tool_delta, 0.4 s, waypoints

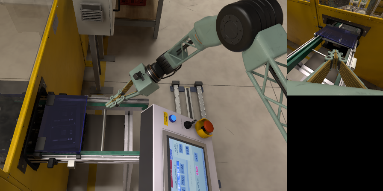R -76 995 599, -74 60 -31, -38 1 92, 0. Camera 1171, 7 83 55, 100 -8 0

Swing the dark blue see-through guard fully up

R499514570497502501500
